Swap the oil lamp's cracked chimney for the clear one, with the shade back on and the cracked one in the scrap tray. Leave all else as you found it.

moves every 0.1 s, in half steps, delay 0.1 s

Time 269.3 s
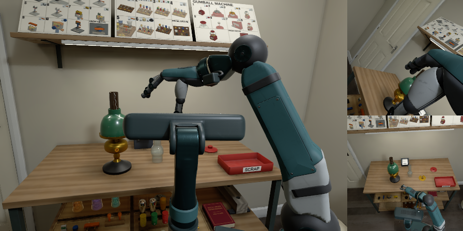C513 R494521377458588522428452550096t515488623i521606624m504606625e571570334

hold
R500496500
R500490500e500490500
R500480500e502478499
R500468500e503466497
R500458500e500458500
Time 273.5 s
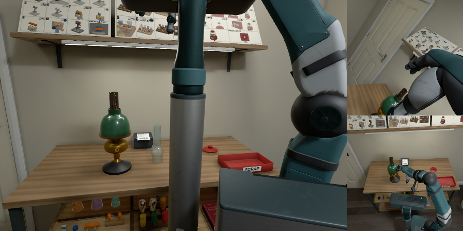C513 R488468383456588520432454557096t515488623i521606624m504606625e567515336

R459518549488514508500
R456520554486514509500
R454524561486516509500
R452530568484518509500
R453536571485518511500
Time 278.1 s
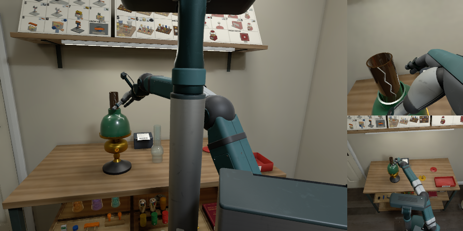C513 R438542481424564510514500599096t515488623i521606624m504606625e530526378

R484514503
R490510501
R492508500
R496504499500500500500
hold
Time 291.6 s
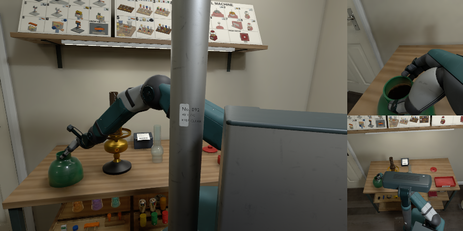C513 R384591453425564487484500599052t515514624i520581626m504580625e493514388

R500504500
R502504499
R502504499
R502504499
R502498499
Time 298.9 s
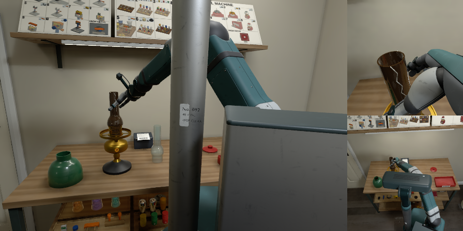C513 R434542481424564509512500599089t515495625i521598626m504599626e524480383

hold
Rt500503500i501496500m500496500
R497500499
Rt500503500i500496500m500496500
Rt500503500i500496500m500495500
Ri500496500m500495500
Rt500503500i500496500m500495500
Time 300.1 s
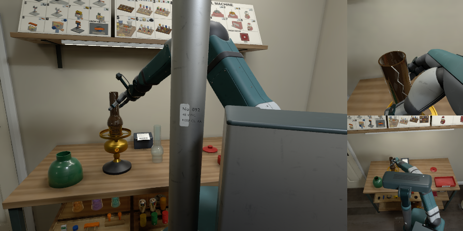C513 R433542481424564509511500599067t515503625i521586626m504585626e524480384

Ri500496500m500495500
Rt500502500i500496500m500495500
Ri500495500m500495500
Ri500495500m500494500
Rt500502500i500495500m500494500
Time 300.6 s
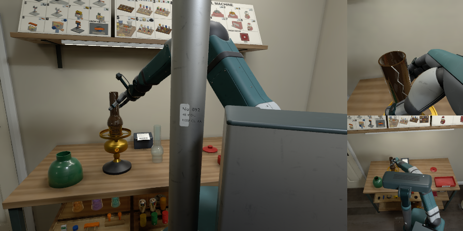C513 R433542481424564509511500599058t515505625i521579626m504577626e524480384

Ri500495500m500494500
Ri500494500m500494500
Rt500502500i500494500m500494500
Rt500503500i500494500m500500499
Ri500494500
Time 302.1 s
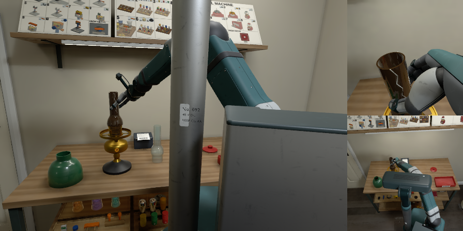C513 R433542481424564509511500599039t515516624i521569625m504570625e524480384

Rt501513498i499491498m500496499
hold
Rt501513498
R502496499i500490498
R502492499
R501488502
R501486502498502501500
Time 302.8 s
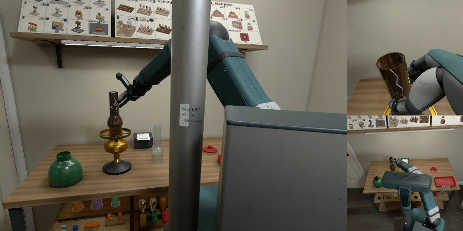C513 R433542481424564509512500599037t515517624i521568626m504569625e524480383

R501488504
R501486502496502501500
R501486502
R501486502498502501500
R501488504
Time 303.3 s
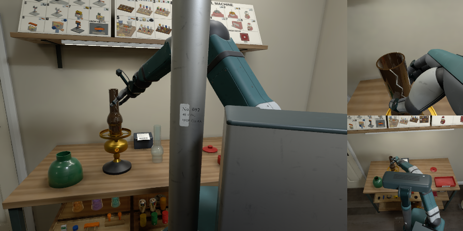C513 R433539482424564508513502599037t515517624i521568626m504569625e524480383

R501488504
R503488501
R502486499
R502486499
R500488500
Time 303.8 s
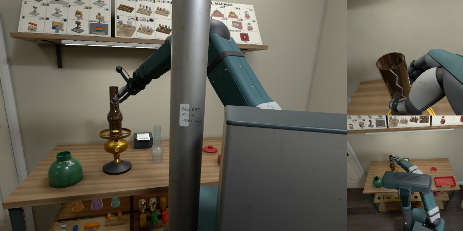C513 R433536483424564509513503599037t515517624i521568626m504569625e525479383

R500488500
R501488497
R501488497
R501488497
R500488500
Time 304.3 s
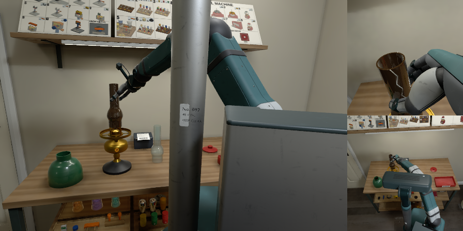C513 R434533482424564509513503599037t515517624i521568626m504569625e525479382

R500488500
R500488500
R502486499
R502486499
R502488499
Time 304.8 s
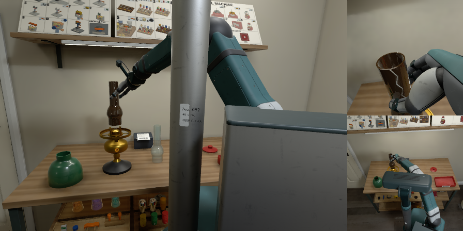C513 R434530482424564508513503599037t515517624i521568626m504569625e526478382

R500488500
R500488500
R499488498
R499488498
R499486498
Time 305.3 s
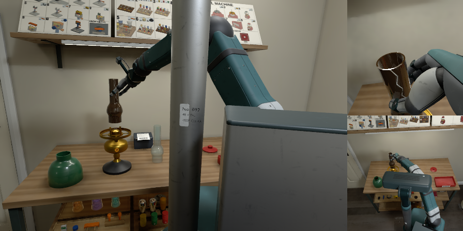C513 R434527482424564509513503599037t515517624i521568626m504569625e526478381

R500486500
R500490500
R502494499t503513498i499490497
R502498499
hold
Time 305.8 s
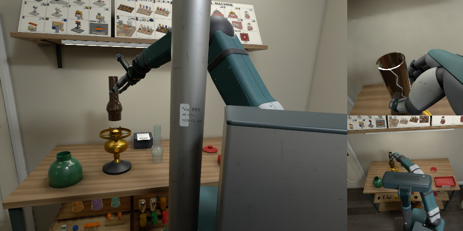C513 R433524482424564508513503599037t515517624i521568626m504569625e526478381

hold
hold
hold
R500500500t500513499m501497500
hold
R500500500
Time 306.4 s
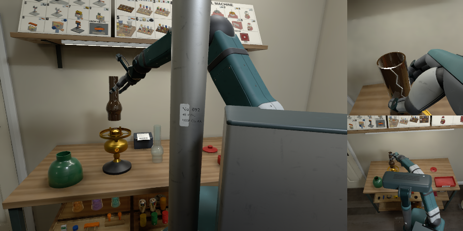C513 R434525482424564509513503599037t516516624i521568625m504569625e526478381

hold
hold
R504500499
R508500500
R516498499500502500500
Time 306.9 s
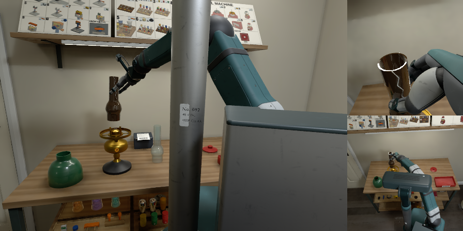C513 R434525482424564509513503599037t515516625i521568625m504569626e527477381

R523498499
R530498501500504500500
R536498501500504500500
R546498500497506499500
R554498500497508499500
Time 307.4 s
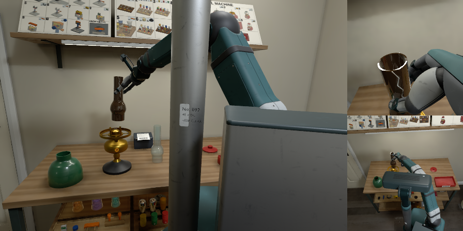C513 R440525483424564511516502599037t515516625i521568625m504569626e530475379

R564498503500508500500
R568500504500508500500
R573498504499510498500
R579498504499510498500
R585498505499512498500
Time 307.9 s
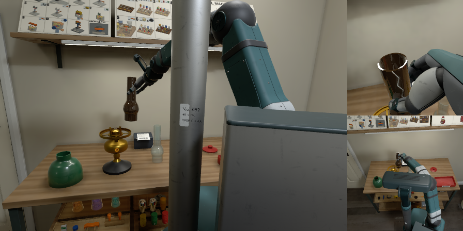C513 R458524484426565517524503597037t515516625i521568625m504569626e538470373

R590498505499514498500
R594498506499514498500t502514498i500491498m500497499
R600500506499516498500
R604500505499518498500
R608500504499518498500
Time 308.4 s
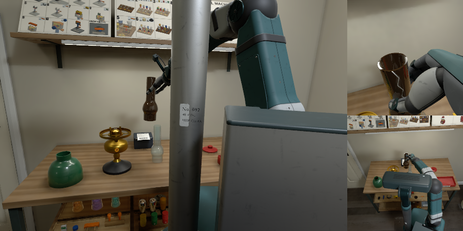C513 R479525485429565525535503594037t515516625i521568625m504569626e545467368

R613500504499518498500
R614500504499520498500
R616504503497520499500
R616508501497520499500
R614516504499520498500
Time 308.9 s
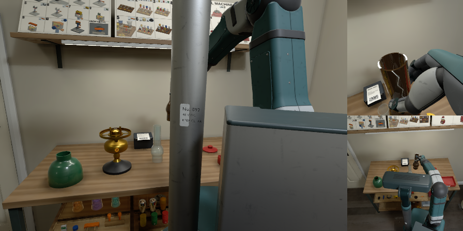C513 R507525486434566536551503586037t515516625i521568625m504569626e552465360

R617522505499522498500
R617528505499522498500
R619534505499522498500
R617542505499522498500
R613548506497522499500
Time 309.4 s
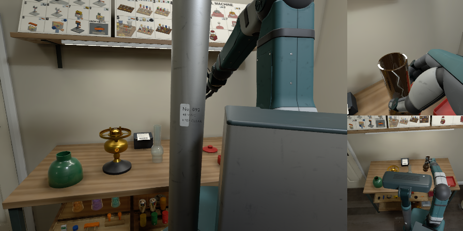C513 R536531488443567547566503575037t515516625i521568625m504569626e555464358

R608554504497522499500
R606558502499520498500
R600560504499518498500
R595562508500518500500
R590564505500518500500
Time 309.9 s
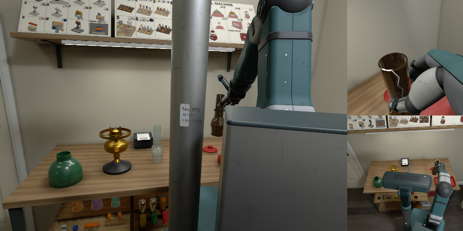C513 R563545489452568556578503562037t515516625i521568625m504569626e559466365

R584564501500516500500
R578562501499514498500
R572562502500514500500
R566562502502512499500
R559560500502510499500
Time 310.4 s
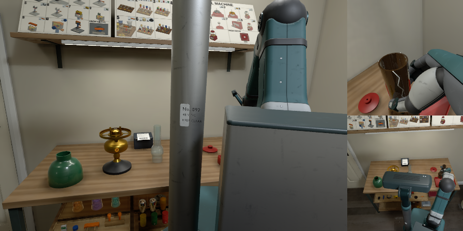C513 R585563491461568562586504550037t515516625i521568625m504569626e566471379

R550554499500508500500
R544550499500508500500
R534546500500506500500
R527544500500504500500
R519538500
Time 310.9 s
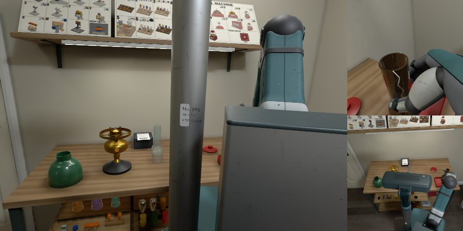C513 R596577491465568565590503544037t515516625i521568625m504569626e571477388

R513534500500502500500
R506528498
R501520497
R501514497
R500508500
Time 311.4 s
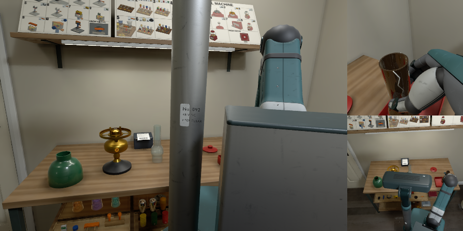C513 R598584491466568565590504543037t515516625i521568625m504569626e573480392

R501504502
hold
hold
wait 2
R500502500
R500504500
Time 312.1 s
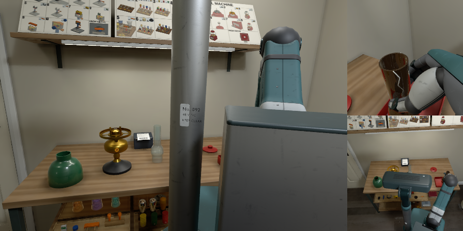C513 R598585491466568565590503543037t515517625i521568625m504569626e574481393

R500506500
R499506498
R499504498
R500504500
hold
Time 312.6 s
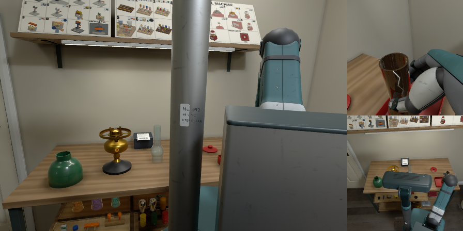C513 R598587491466568565590504543037t515516625i521568625m504569626e574481394

R500504500
R500504500
R500506500
R500506500
R500498500
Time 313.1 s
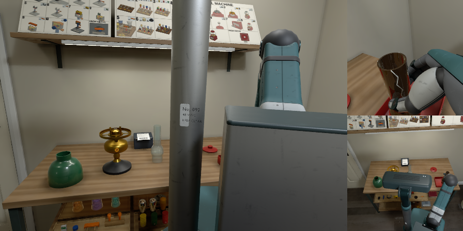C513 R598588491466568565590503543037t516516625i521568625m504569625e574482394

hold
hold
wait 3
R499500498t502510499i500493499m500499500
Rt501503500i500498500
Rt500499500i500501500m500501500
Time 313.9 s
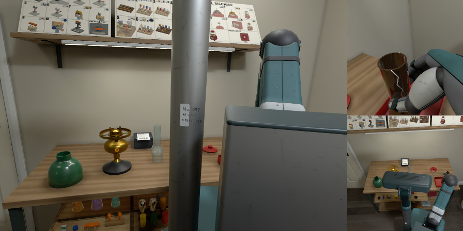C513 R598588491466568565590503543038t516516625i522569626m504569626e574482394

Rt500497500i500503500m500503500
Rt500495500i500505500m500505500
Rt500485499i500521499m500517500
Rt500479499i500527499m500524500
Rt500485499i500522499m500522499
Rt500493500
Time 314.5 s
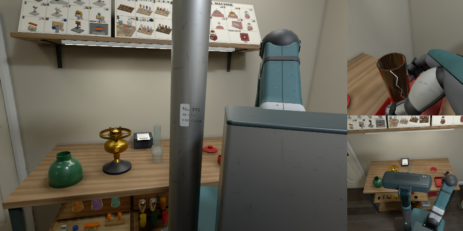C513 R598588491466568565590503543068t516502625i522587626m504585626e574482394

hold
Rt500501500m500501500
hold
hold
R501494497
R503488495
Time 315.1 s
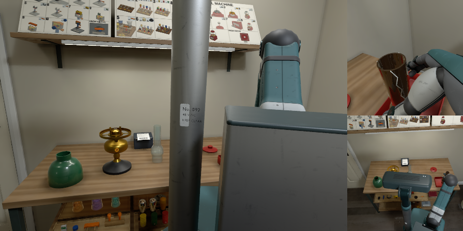C513 R598587491466568565590503543086t516496624i522597625m504597625e574482394

R506476492
R507466487500502500500
R507456483
R509448481500502500500
R507442483500502500500
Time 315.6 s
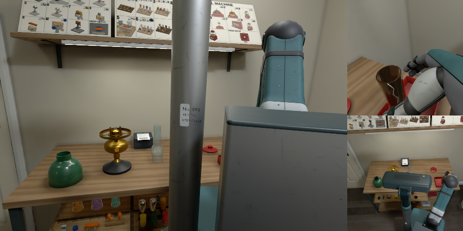C513 R599579488467568566591503542086t516496624i522597625m504597625e573478389

R505438484500502500500
R498438486
R490442488
R477448495500496500500
R466454500500494500500
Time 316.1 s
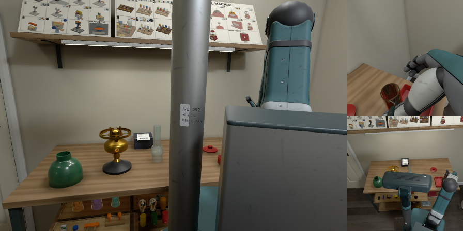C513 R599564484468568566591503541086t516496624i522597625m504597625e569470376

R455466504500492500500
R448476508500490500500
R438488511500488500500
R431496513502486499500
R422500512502484499500
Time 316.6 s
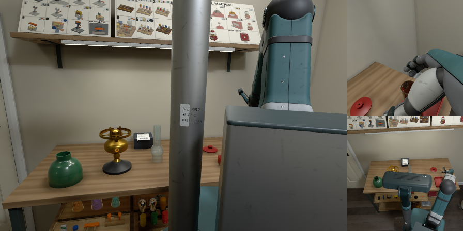C513 R584557486461567563586503550086t516496624i522597625m504597625e564468371

R416500512500484500500
R412500513501482502500
R408500514503482501500
R402502516503480501500
R399502517502480499500
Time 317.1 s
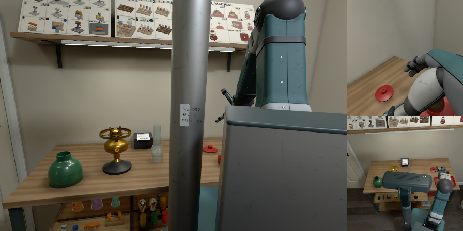C513 R564557489453567558579502562086t516496624i522597625m504597625e560468371

R399502517502480499500
R400502517503480501500
R400500517503482501500
R400498517501482502500
R400498517501482502500
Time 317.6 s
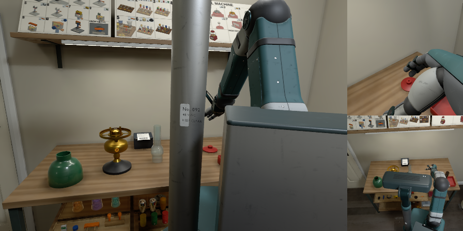C513 R539558493444566550567501574086t516496624i522597625m504597625e555469375

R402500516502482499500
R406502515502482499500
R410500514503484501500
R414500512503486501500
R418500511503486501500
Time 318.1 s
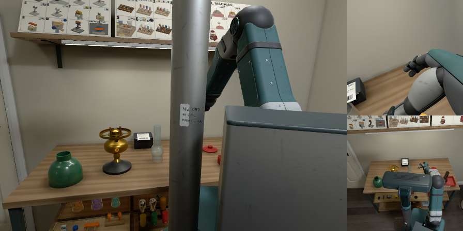C513 R515558497437565542555500584086t516496624i522597625m504597625e549472381

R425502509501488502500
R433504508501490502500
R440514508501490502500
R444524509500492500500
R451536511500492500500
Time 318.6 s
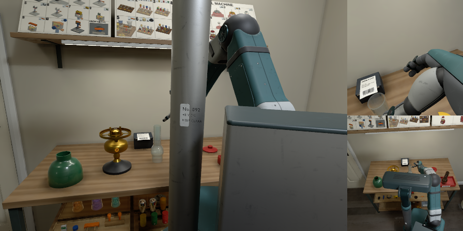C513 R497560499432565535546500589086t516496624i522597625m504597625e543475386

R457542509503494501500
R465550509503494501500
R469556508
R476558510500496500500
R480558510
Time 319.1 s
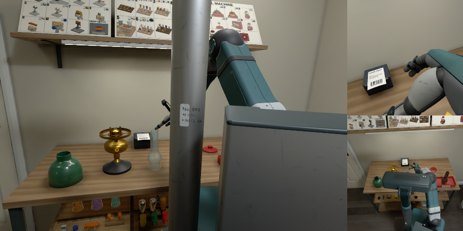C513 R487572501431564532542500591086t516496624i522597625m504597625e537482394

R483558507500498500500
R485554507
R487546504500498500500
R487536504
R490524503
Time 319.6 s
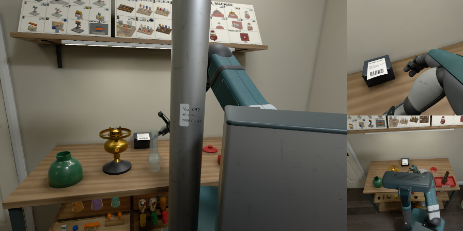C513 R482587503430565531540500592086t516496624i522597625m504597625e533492403

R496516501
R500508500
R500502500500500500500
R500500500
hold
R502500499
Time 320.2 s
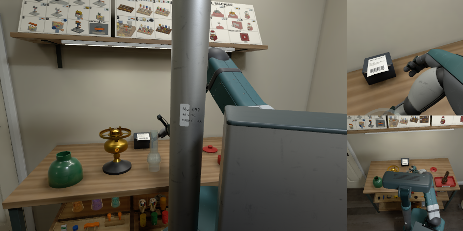C513 R482589504430564531540500592086t516496624i522597625m504597625e532494404

R506498498
R510498497500502500500
R518496497
R523494495500504500500
R531490490500504500500
R534488487500504500500
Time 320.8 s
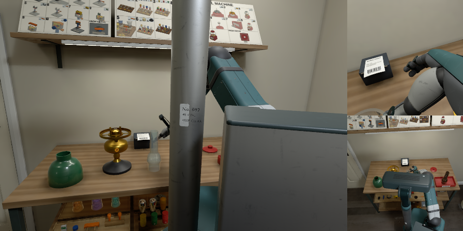C513 R486588503430564532542500591086t516496624i522597625m504597625e534491403

R539488485500506500500
R541488485500506500500
R542488480500506500500
R540486479500506500500
R535486478
